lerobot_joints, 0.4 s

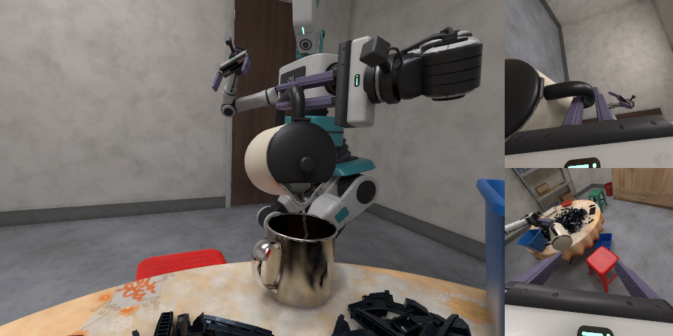R joints 67 37 -26 130 -92 89 47, 396 -42 995, 36 72 -59, 65 -65 -39, 128. L joints 44 89 -63 59 4 93 -23, 425 486 880, 44 -89 -8, -5 -11 99, 23. Torso joints 173. Camera 661 945 823, -35 -92 -17, -94 35 3
{"right_j1.pos": 67.3, "right_j2.pos": 37.0, "right_j3.pos": -25.8, "right_j4.pos": 130.2, "right_j5.pos": -92.0, "right_j6.pos": 89.0, "right_j7.pos": 47.4, "right_grip.pos": 100, "left_j1.pos": 44.1, "left_j2.pos": 88.8, "left_j3.pos": -63.3, "left_j4.pos": 59.4, "left_j5.pos": 3.6, "left_j6.pos": 93.1, "left_j7.pos": -22.9, "left_grip.pos": 18, "t1.pos": 173.4}

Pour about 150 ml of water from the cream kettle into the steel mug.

{"right_j1.pos": 67.1, "right_j2.pos": 37.2, "right_j3.pos": -25.7, "right_j4.pos": 130.4, "right_j5.pos": -92.0, "right_j6.pos": 88.9, "right_j7.pos": 47.3, "right_grip.pos": 100, "left_j1.pos": 43.3, "left_j2.pos": 90.9, "left_j3.pos": -63.8, "left_j4.pos": 63.5, "left_j5.pos": 4.1, "left_j6.pos": 90.6, "left_j7.pos": -25.1, "left_grip.pos": 0, "t1.pos": 173.9}
